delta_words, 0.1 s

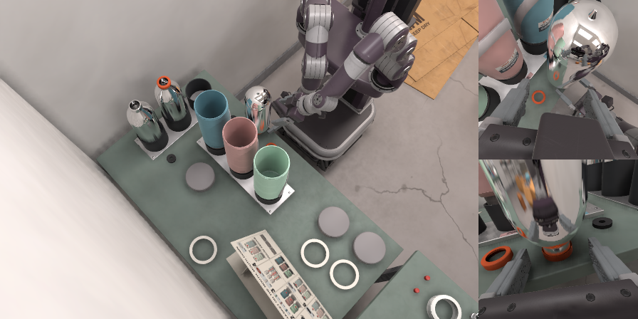R 47 1559 745, -82 18 -54, -55 0 84, 86. L 100 1316 672, -60 77 22, 34 0 94, 83. Base. Camera 1574, -4 94 35, 100 4 0

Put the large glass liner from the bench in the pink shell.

R right 10 up 7 away 9 tipaway 2 tipright 7 L right 0 B500500500
